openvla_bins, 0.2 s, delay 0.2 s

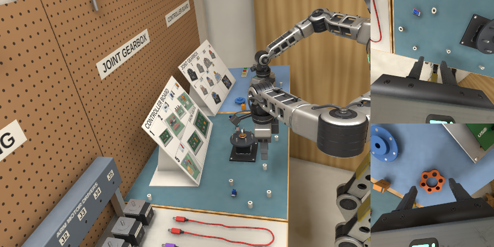R 397 -129 1474, 17 85 50, 80 -42 43, 80. L 256 90 946, 18 85 50, 25 -53 81, 42. Base. Camera 728, -18 -85 -50

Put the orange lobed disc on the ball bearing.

128 129 129 128 128 128 185 128 128 128 128 128 128 97 128 128 128
